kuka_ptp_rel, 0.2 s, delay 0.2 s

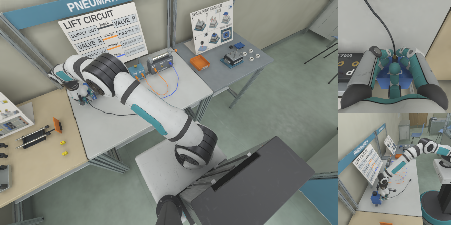R joints -30 55 66 -5 53 -3, 688 338 62, 14 0 -99, 81 58 11, 26, tips 0 -19 146, 18 -6 147, 14 18 147, 12 -17 93, -21 -7 147. Torso joints 664. Base. Camera -1 154 772, 41 -26 -87, -53 -85 0

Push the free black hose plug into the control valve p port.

PTP_REL {A1 -0.14, A2 -5.71, A3 6.28, A4 -0.16, A5 -0.52, A6 0.77}
GRIP(25.9)
